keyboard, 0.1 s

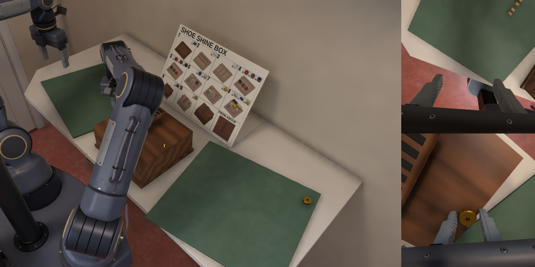R -225 808 906, 0 100 0, -100 0 7, 35. L -465 706 1034, 0 100 0, 90 0 -45, 80. Base. Camera 1825, 4 71 70, 100 -5 0

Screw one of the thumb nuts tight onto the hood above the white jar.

R> d1 s1 q2 x35
